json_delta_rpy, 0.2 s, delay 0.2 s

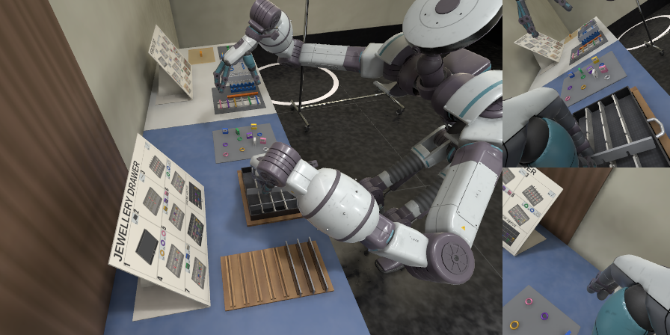R 746 -275 234, 0 0 -100, 100 0 0, 119, tips 21 -13 152, 30 130 154, 6 130 155. L 780 110 68, 4 -8 -100, -9 99 -8, 0, tips 21 -48 153, 25 -65 155, 9 -55 79. Base. Camera 966 719 742, -17 -71 -68, -96 28 -5

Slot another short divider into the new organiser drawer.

{"left": {"position": {"x": -0.1, "y": -0.5, "z": -2.1}, "rotation": {"roll": -0.2, "pitch": 0.4, "yaw": -0.1}}}
